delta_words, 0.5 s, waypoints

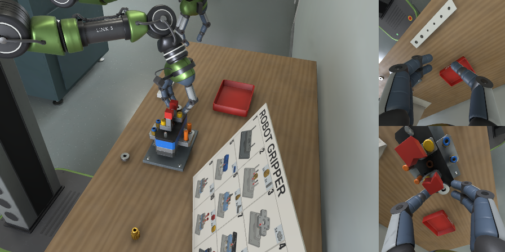R -15 568 735, -3 100 3, -77 -4 63, 36, tips 0 -27 146, 12 26 147, -12 25 147. L 25 497 1003, 0 100 0, 87 0 49, 36, tips 0 27 146, 12 -26 147, -12 -26 147. Base. Camera 692, 2 66 75, 100 -3 0

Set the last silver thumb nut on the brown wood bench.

R left 1 down 11 away 2 tipaway 0 close 1t500500500i500500500m500500500 L right 0 open 1t500501500i500500500m500500500 B500500500
